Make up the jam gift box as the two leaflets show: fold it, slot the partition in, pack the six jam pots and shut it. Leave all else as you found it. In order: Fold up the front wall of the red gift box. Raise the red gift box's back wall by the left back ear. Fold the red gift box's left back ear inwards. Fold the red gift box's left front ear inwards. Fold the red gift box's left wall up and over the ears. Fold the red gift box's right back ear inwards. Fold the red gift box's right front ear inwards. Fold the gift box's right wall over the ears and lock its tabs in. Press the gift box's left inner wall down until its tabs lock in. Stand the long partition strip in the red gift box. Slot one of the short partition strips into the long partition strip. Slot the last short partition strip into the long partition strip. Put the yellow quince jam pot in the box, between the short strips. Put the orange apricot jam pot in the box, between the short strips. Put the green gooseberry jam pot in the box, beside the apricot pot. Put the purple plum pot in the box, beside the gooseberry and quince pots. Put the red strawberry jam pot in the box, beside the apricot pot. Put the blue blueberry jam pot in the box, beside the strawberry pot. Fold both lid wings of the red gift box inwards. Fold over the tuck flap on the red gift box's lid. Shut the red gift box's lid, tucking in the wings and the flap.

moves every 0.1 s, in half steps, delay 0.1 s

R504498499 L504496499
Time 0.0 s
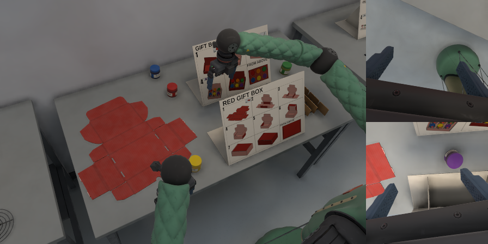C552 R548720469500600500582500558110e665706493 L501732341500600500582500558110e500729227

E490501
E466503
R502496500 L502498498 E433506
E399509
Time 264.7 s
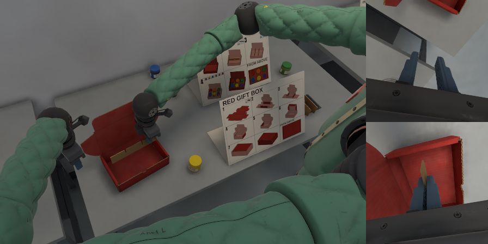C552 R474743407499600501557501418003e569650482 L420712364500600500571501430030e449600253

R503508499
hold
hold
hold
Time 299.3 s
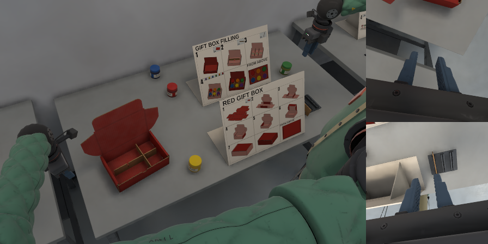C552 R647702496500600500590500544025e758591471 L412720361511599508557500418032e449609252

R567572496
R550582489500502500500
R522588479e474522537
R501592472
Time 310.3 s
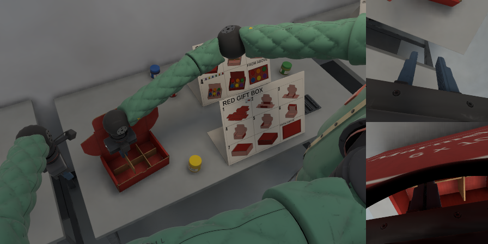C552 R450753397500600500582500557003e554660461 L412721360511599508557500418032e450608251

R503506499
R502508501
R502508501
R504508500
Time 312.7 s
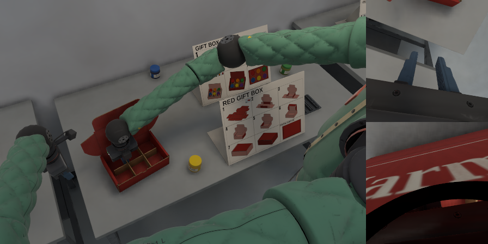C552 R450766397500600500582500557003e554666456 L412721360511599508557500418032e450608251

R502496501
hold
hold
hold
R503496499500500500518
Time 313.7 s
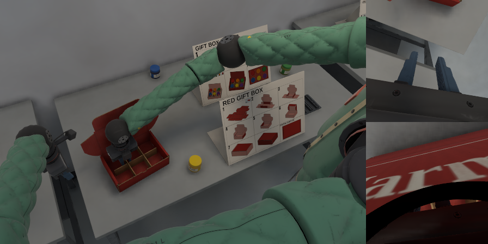C552 R450766397501600500582500557021e554666455 L412721360511599508557500418032e450608251

R503484499501500503504
R504470500
R507456499500500500512
R509446495
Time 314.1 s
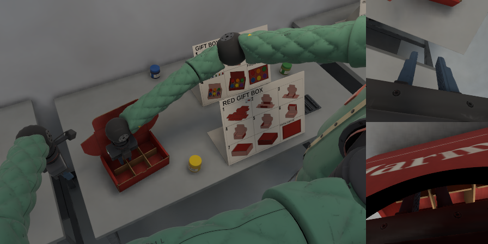C552 R450761397500600500582500557033e554663458 L412721360511599508557500418032e450608251

R507446494
R504460495
R503480497
hold
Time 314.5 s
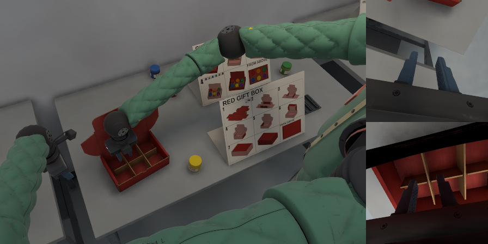C552 R451753396500600500582500557033e553659461 L412721360511599508557500418032e450608251

hold
hold
Re485494485
Re473470486
Re464452487
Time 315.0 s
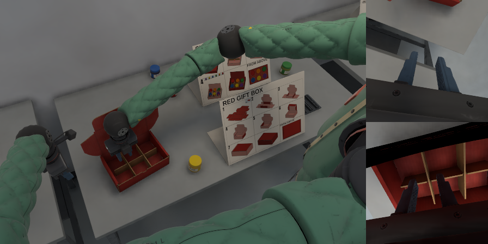C552 R451753396500600500582500557033e552656461 L412721360511599508557500418032e450608251

Re463448484
Re465450481
Re466452479
Re468462478
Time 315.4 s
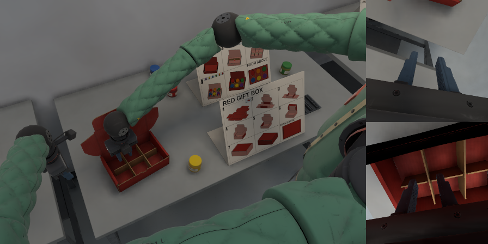C552 R451753396500600500582500557033e545643461 L411721360511599508557500418032e450608251

hold
hold
hold
hold
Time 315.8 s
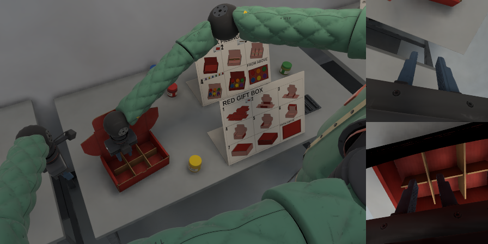C552 R451753396500600500582500557033e544639460 L412721360511599508557500418032e450608251

R511492500502500501505
R520484500
R530476500503500503500
R539474501503500503506
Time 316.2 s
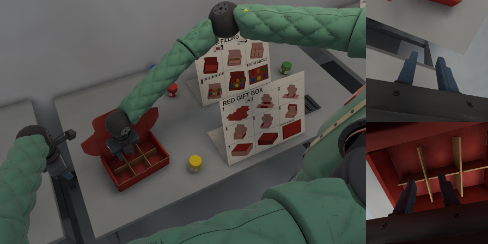C552 R454750396499600501582500557038e545637463 L411721360511599508557500418032e450608251

R548468501505500504500
R558464503507502505508
R569462501507500505500
R580462501509500504508
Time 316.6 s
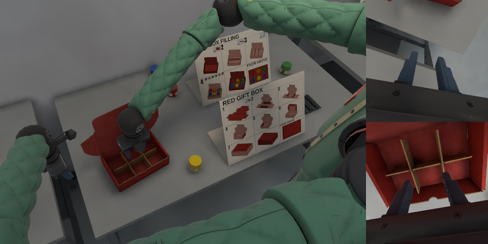C552 R466744396495600506582501557052e549630471 L412721360511599508557500418032e450608251

R587472500509500504500
R587482500508500506504
R590492497507500505500e518490523
R590500497506500502504
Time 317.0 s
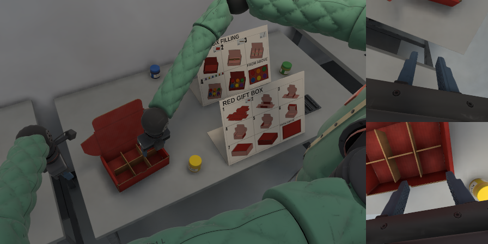C552 R484740396491599512582501557064e554624479 L412721360511599508557500418032e450608251

R592504498
R594506499502500501504
R592508498504500502500
R590512499504502502506
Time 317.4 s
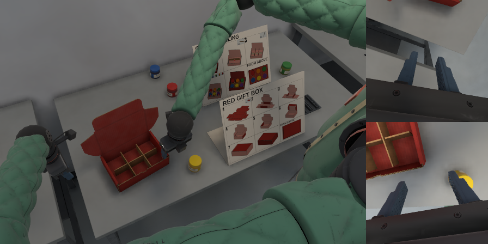C552 R503741395489598514582501557072e560625485 L412721361511599508557500418032e450608251

R588518498504502502500
R581528500506500502500
R559544499e508532497
R533554499
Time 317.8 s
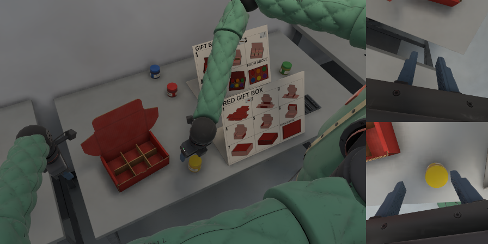C552 R519748395488598517582500557078e564630487 L412721360511599508557500418032e450608251

R515554500
R513550501
R506534502
R504522500
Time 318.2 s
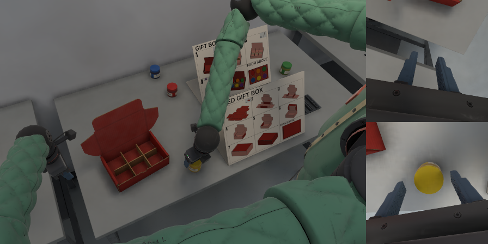C552 R521759395488598517583500556078e565638485 L411721361511599508557500418032e449608251

R503510499
hold
hold
hold
R501496503500500500479
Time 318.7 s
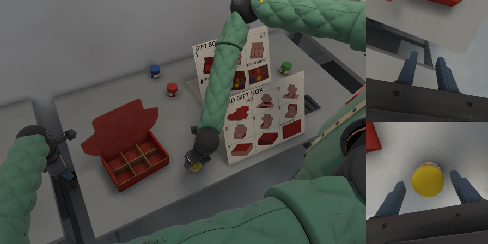C552 R521760395488598517583500556078e565639485 L412721360511599508557500418032e449608251

R503496503500500500460
R504498502500500500460
R504498500499500502462
hold
